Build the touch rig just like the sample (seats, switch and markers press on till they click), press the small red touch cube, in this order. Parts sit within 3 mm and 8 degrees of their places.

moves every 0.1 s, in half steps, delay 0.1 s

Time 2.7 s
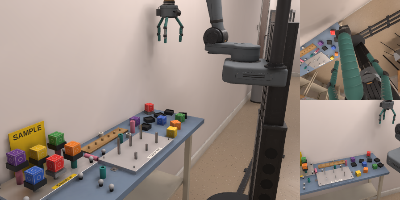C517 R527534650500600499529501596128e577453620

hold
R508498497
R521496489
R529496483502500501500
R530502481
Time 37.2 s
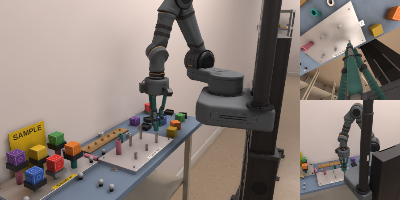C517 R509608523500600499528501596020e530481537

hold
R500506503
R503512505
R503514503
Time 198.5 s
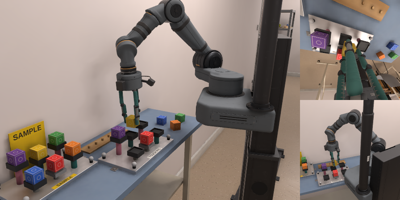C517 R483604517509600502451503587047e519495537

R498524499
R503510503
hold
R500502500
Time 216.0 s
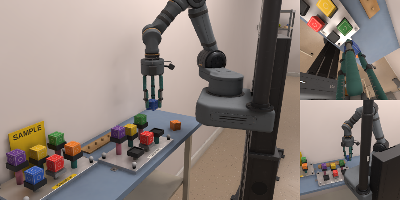C517 R504592537504600502413503550047e544480551

R469496398497500497500
R468500400
R468504400498500499500
R470508401
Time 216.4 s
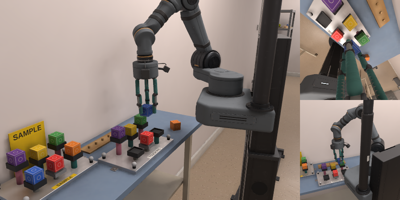C517 R497591512506600502413504550047e534483539

R470516401498502499500
R471528405
R473542412498500499500
R479560431
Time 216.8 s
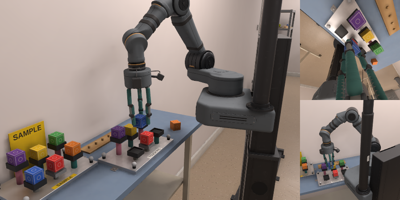C517 R492597494508600502414506551047e522489524

R484574449
R491566474e475542468
R495548493e488530487
R499526502e498520499
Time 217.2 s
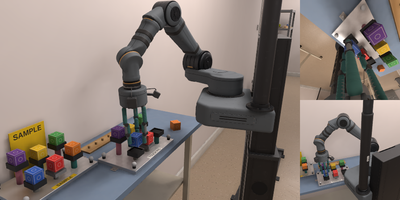C517 R490612487508600502414506551047e516498516

R502512501e502508501
R502504501
hold
hold
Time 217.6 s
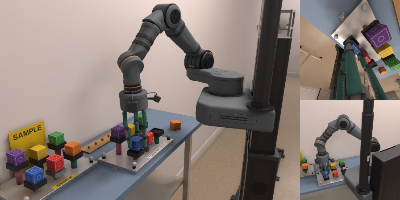C517 R490613487507600501414506551047e516499516

hold
R499506502500500500490
R499512502501502498500
R499510502
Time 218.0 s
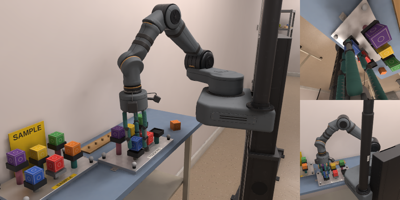C517 R490614487508600502414506551047e515500516

R498506499500500500500
R496502499
R493502499499500502500
R496504499498500506500
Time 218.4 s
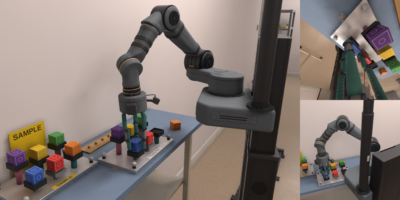C517 R489615487508600501414506551046e515501515

R500506500498500511500
R502506501498498511500
R502508501498498509500
hold
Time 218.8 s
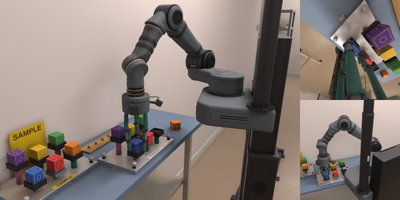C517 R490616487500600500414501551046e518500516

R500502500
R500500500
hold
hold
R500500500500500500512
